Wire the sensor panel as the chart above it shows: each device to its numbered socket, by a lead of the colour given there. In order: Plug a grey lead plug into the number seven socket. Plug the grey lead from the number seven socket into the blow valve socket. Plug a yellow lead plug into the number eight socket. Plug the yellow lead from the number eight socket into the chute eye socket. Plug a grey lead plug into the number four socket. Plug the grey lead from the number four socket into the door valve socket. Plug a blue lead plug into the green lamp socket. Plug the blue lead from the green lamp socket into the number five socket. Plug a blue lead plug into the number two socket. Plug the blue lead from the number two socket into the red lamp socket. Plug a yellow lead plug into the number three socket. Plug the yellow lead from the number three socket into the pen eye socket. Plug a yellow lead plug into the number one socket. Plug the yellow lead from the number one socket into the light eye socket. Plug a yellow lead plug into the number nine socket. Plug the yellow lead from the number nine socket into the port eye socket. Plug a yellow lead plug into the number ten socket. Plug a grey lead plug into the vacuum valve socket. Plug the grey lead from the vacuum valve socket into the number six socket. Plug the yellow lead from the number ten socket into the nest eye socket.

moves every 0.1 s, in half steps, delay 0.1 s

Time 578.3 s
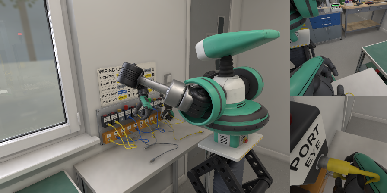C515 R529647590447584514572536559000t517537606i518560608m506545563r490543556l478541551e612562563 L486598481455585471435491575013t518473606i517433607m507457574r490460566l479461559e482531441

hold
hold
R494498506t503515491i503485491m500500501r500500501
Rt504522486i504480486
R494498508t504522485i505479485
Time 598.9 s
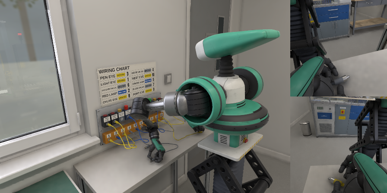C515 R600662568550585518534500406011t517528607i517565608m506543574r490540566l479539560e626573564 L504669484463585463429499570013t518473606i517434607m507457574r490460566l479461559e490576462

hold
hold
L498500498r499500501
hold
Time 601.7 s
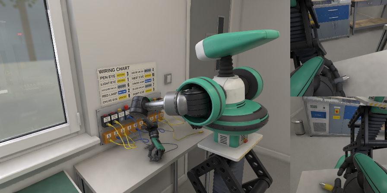C515 R594654563547587514527500404000t517536607i519556608m506543574r490540566l479539560e629570565 L503667484463585463429499570002t517466606i519442608m507456564r490459558l479459552e489574462

R475482477498510508500t501501498i501496498m500500499l500500499 L500492498
R475488475498512508500t500502500i500499500m500500499l501500500 L500492498
R475494475500512508500t500503499i500497499l500500499 L498492498r500499499
R472496472499514510500t500500501i500502501m500500501l500500501 L498492498
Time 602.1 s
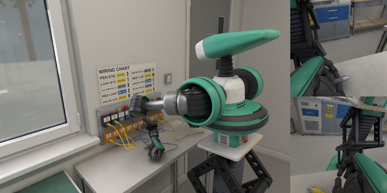C515 R588650558542590509519501402000t518537606i519554607m506543574r490540566l479539559e630568565 L503665483463585463429499571002t517466606i519442608m507456563r490459557l478458551e489573462

R472498470499514510500t500501500 L498492498
R470498470499514510500 L498494498
R470498470499512510500 L498494498
R468498470499512510500 L498496498
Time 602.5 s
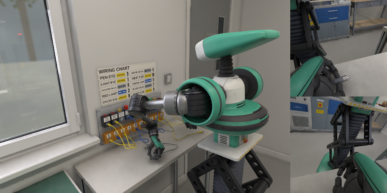C515 R582650551537593505509501400000t518538606i519556608m506543575r490540566l479539560e631569565 L502664483463585463429499571002t517466606i519442608m507456563r490458557l478458551e488572461

R468498470499514510500 L498496498
R468498470499514510500 L500496496
R470498468499514510500 L500496496
R470498466499514510500 L498496496
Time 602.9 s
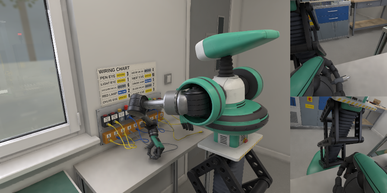C515 R574650545530595501499502400000t518539606i519556608m506543575r490540566l479539560e631569565 L502663482463585463429500571002t517466606i519442608m507456563r490458557l478458551e487571461

R470498466501514510500e498496500 L496496496
R468498466501512510500 L496496496
R468498468499512510500 L496496496
R470500466499514510500 L496496494
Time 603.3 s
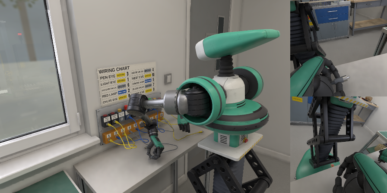C515 R567650537524597499490502401000t518539606i519556608m506543575r490540566l479539560e630569565 L502663482463585463429499571002t517466606i519442608m507456563r490458557l478458551e487570460

R470500468499514510500 L496496494
R470498470499514510500 L498496494
R468498470499514510500 L498494494
R470500472501512510500 L496494494
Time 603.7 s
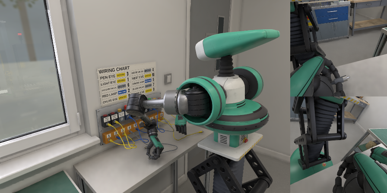C515 R560650530517599497479501402000t518539606i519556608m506543575r490540566l479539560e630570565 L501662480463585463429499571002t517466606i519442608m507456563r490458557l478458551e486570459

R469502474502510508500 L494496494
R469504476500508506500 L494498494
R467506476502506506500 L496496492
R465510476502508506500 L496496492
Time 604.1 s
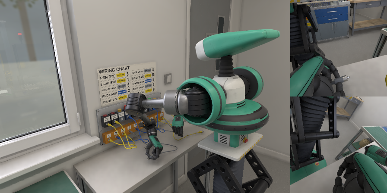C515 R553651525512599497472500404000t518539606i519556608m506543575r490540566l479539560e628572564 L500661479463585463429499570002t517466606i519442608m507456563r490458557l478458551e485569457

R465510476502508504500 L496498494
R465512478502508504500 L494498494
R463514478502506506500 L494496492
R463518480502506506500 L494496492
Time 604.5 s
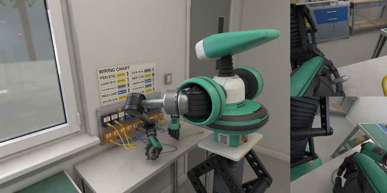C515 R545653520508600498467500406000t518539606i519556608m506543575r490540566l479539560e622573563 L499661477463585463429499571002t517466606i519442608m507456563r490458557l478458551e484568456

R463518482502508506500 L494498492
R465518486502508506500 L494500492
R469516488502506504500 L496500492
R474514491502504504500 L498498494
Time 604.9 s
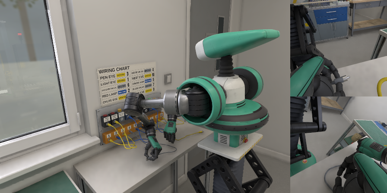C515 R537657517505600498462500407000t518539606i519556608m506543575r490540566l479539560e616576562 L498660476463585463429499571002t517466606i519442608m507456563r490458557l478458551e483567454

R478510493502504504500 L498498494
R484508495 L498500494
R488506495500502502500 L498500496
hold
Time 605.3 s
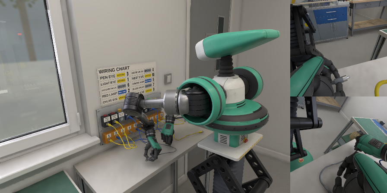C515 R533660515503600499460500408000t518539606i519556608m506543575r490540566l479539560e612578560 L497660474463585463429499570002t517466606i519442608m507456563r490458557l478458551e483567453

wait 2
R500500500t501500501i499502501
Rt518509502i498518509m500498509r500499504
Rt537523497i499549510m498522541r499504528l500498509
Rt543539485i501569498m496572548r495541553l494515536
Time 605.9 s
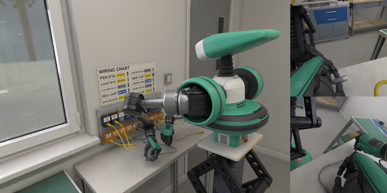C515 R532660515502600499460500409000t522540608i518560611m506543577r490540566l479539560e612579560 L497660474463585463429499570002t517466606i519442608m507456563r490458557l478458551e482567453

Rt528548472i508562485m498604519r491594535l483557541
Rt506545468i509539479m500584490r491598503l480580517
Rt493529478m502541480r498565478l485567490
Rt492513490i502504496m501510492l494528485
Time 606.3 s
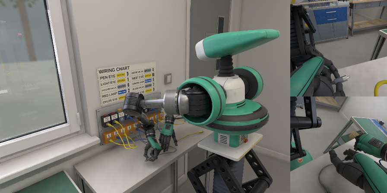C515 R532660515502600499460500409032t567590583i523636605m503638615r482622615l463589605e612579560 L497660474463585463429499570002t517466606i519442608m507456563r490458557l478458551e482567453

Rt496497504i496484515m500487509r502501500l497506494
Rt495483511i491450528m499439518r502468519l501485510
Rt486468514i492422525m501404490r505418511l510449512
Rt475458506i496429511m502417462r507405471l519425486
